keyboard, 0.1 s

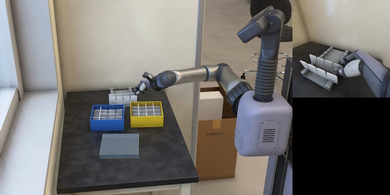R -58 809 1666, -71 70 -10, -14 -1 99, 0, tips 13 35 104, 18 44 105, 5 44 105, -8 35 47. Base. Camera 845, 0 44 90, 100 0 0

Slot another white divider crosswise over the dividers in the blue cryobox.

> a1 r14 ring 0 1 -1
